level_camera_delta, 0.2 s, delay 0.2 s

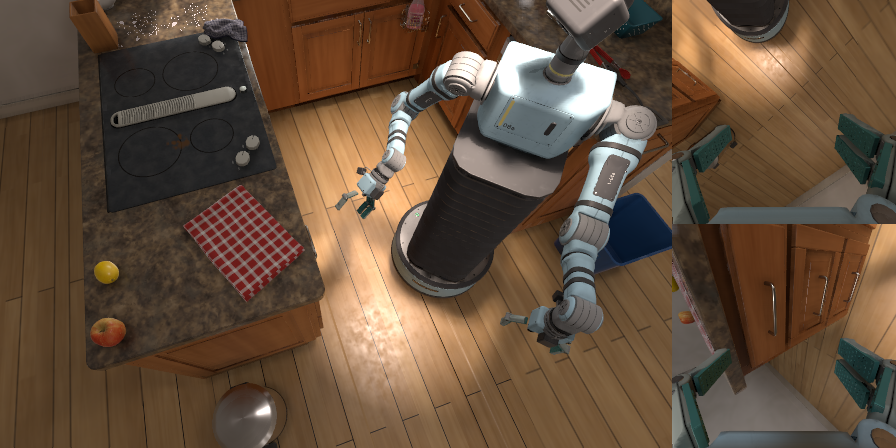R 43 1106 589, -61 65 -46, 63 75 21, 120. L 498 985 164, 0 100 0, 89 0 -45, 120. Camera 1970, 0 90 44, 100 0 0

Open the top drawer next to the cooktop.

R480512498498499502460 L500500500
